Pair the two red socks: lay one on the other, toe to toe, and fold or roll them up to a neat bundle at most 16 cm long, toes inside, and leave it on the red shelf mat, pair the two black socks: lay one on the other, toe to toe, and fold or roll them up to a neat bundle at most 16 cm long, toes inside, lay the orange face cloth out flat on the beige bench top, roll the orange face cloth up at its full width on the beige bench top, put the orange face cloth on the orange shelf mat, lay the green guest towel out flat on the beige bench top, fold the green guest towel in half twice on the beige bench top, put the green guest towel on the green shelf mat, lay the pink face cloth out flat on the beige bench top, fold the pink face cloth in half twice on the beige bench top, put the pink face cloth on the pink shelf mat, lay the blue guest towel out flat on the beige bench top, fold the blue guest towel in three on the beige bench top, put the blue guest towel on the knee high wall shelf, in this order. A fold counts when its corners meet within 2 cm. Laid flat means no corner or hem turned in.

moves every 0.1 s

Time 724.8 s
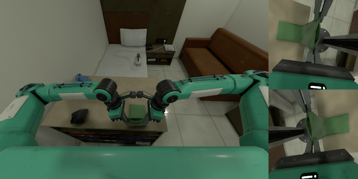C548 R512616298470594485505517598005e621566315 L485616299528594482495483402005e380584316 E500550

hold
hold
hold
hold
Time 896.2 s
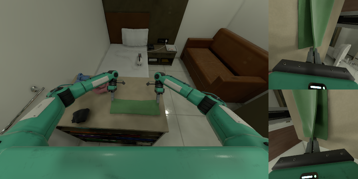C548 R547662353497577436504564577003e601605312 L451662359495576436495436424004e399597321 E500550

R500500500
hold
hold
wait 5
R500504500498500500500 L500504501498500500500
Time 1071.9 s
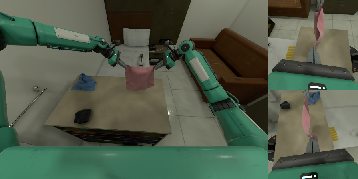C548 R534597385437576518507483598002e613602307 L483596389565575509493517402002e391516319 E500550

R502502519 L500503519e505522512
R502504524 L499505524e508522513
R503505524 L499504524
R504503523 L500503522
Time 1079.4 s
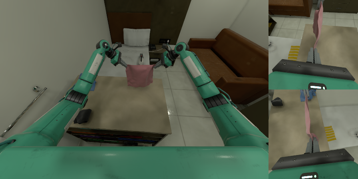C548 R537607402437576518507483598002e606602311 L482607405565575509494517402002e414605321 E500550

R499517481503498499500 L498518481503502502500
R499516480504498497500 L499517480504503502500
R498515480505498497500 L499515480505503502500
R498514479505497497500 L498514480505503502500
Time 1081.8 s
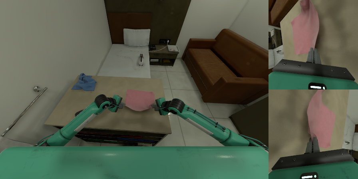C548 R533656339456578545470440574002e631621259 L477656343550578538459560431002e383636263 E500550

R498516473507496496500 L498516473507503504500
R498515473506497496500 L498516474506503504500
R498514473505498496500 L498514474505503503500
R498514474505498496500 L498513473505503502500
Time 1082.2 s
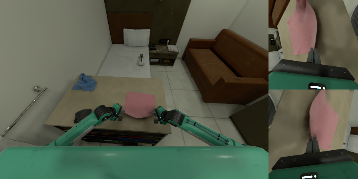C548 R532663328459576550463436568002e632622249 L477663332548577543453563438002e379637251 E500550

R498513474505497497500 L498513473505502502500
R499508480503498498500 L498509480504502502500
R500503490 L499503491
R500501498
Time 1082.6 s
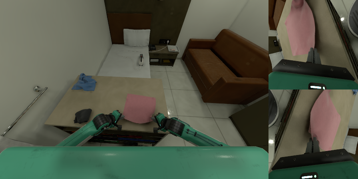C548 R532666321460575552459434563002e633622243 L476666325547575546450566443002e377636244 E500550

hold
hold
hold
L500499498
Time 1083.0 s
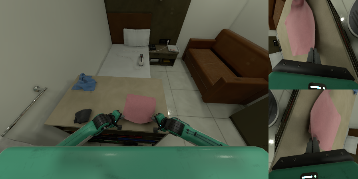C548 R532667321460575552459435564002e633622243 L476666325547576545450565443002e377636243 E500550

L500499498
hold
hold
hold
R504501495502499499500 L500501495501500500500
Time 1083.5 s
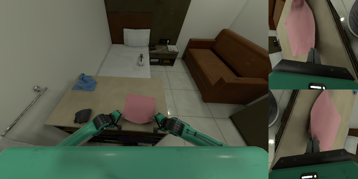C548 R532667321460575552459435564002e633622243 L476666324547576545450565443002e377636243 E500550

R508503491 L499503491502501501500
R510504489502499499500 L499504490503501501500
R509504489503499498500 L499504490503501501500
R506504488 L499504489e501501485
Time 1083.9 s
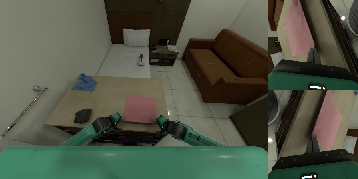C548 R535669317461574554457433561002e636619239 L476668321547575547449567446002e376636239 E500550

R502503487 L498504487e507504477
R501503486 L497504486e513507468
R502504486 L497504487e517508466
R502503491 L497502492e512505478
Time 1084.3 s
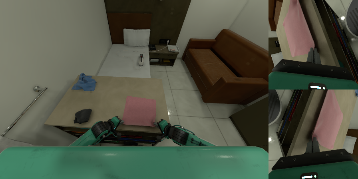C548 R536670312461574554456433560002e637618234 L475670316547574547449567446002e381639227 E500550

L498501497
hold
R501499500 L498500500
hold
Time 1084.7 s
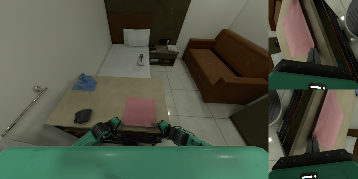C548 R536671311461574554457433560002e637618234 L475671315547574547449567446002e383639224 E500550

hold
hold
hold
R501501496500507500500 L498500496e505502491
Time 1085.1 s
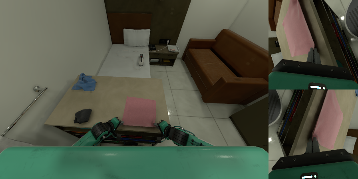C548 R536671311461574554457433560002e637618234 L475671315547574548449567446002e383639224 E500550

R501502492500514500500 L498501492e511503481
R501501490500517500500 L498500490e514503477
R501500490500517499500 L497500490e513502478
R501501490500517499500 L497501491e512501479
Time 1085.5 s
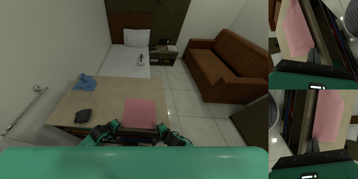C548 R536671307476575562473433570002e628625223 L474671311547574548449567446002e388640216 E500550

R501501491500516500500 L498502492e511501482
R501501494500511500500 Le507500489
L499500498
hold
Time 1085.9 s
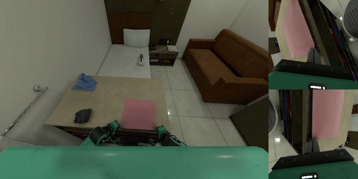C548 R537672305484574565483433572002e621630216 L474672309547574548449567446002e391640211 E500550

hold
R500498501500500500515 L500498500500500500514
R499496502500500500514 L501497501
R499495502 L501497501
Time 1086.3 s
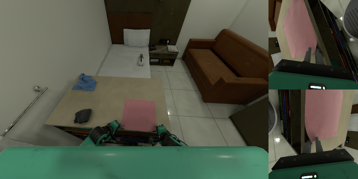C548 R536671306484574565483433572016e621630216 L474671310547574548449567446016e391641211 E500550

R499498500 L501498501
R500497496 L498498498
R502497490500499500503 L494498493500500500503
R503498487 L491499490
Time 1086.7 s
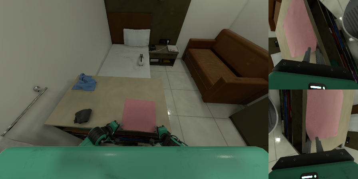C548 R537670303484575565482433572019e622629215 L473670308547575547449567446019e390640210 E500550

R503499486501500500503 L491499489
R502499487 L491499490
R502499488500500500508 L492498491501500500508
R501497492 L495492494
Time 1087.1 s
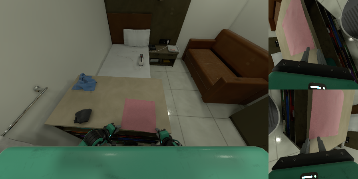C548 R538670298484574565482433572028e624626211 L469670304547574548449567447027e386636206 E500550

R501495497500500500508 L497485497500500500506
R500493499 L498482499
R500493500500500500508 L499482500500500500507
R500493500 L500482499
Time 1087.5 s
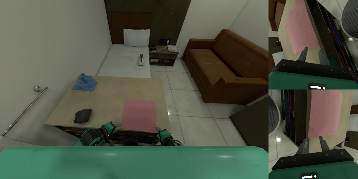C548 R538667298484574565482433572044e624625211 L469662304547574548449567446040e386636206 E500550

R500494499 L500483498e497501506
R500496499 L500489499e497501505
hold
L500499500
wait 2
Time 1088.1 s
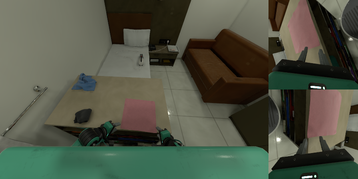C548 R538666298484574565482433572044e625625211 L469658304547574548449567446040e385636207 E500550

hold
R500500500 L500500500
hold
R500500500
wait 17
R501496509495504503508
R501492519489507505516
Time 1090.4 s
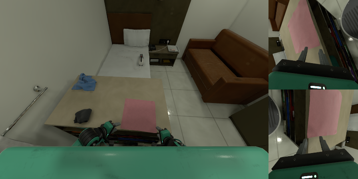C548 R538665300484576563485435574048e624626213 L469658304547574548449567446040e385636208 E500550

R500491525487508507500
R499492527487508507500e487518531
R499495531488504508500e491513534
R499497536489500509503e497507539
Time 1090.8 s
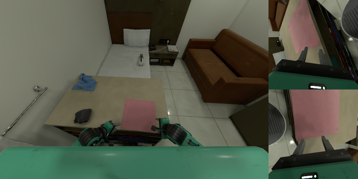C548 R538663312481585549499449586060e620633227 L469659304547574548449567446040e385636207 E500550

R500498540490499510500e499504541
R499499542490499510500e497504540
R499500542490499510500
R499500542491499510503
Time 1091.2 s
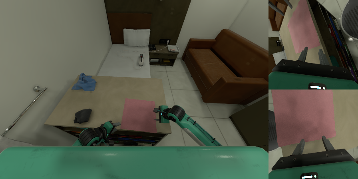C548 R538663330467588536504464593063e618635244 L469659304547574548449567446040e385636207 E500550

R499499542491498510500
R499499542490498510500
R499499542490499509500e484502537
R498500542491499509504
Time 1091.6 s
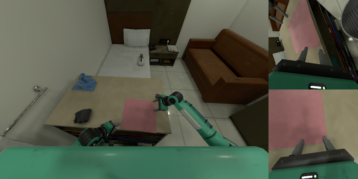C548 R538663348454586522507479598066e613635261 L469659304547574548449567446040e385636207 E500550

R498500542491499510500
R499500539491499509500
R500499524495500506500
R500499508499500502500
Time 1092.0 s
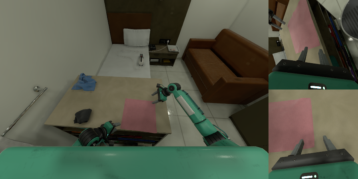C548 R537663363443582511507491599070e607634274 L469659304547574548449567446040e385636207 E500550

hold
hold
hold
R500499499
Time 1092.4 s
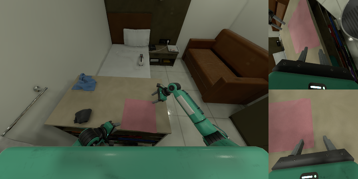C548 R537663364443581511507491599070e607634275 L469659304547574548449567446040e385636207 E500550

R500499490502502497503 L500496503500500501503
R500498475507504492500 L499490509499500501500
R499497464511505489494 L499486514498500501505
R499496461511505489500e512505465 L499486515498500502500
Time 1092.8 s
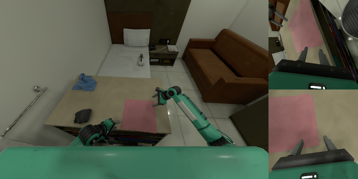C548 R537663355452585521510482598066e611635266 L468655307546576547448566445040e386638212 E500550

R499496462511505489500e508505466 L499486516499500502508
R499497463511505488500e506504467 L499486516499500502500
R498497462511505488495 L500486516498500502503
R497497461511505488500 L500486515
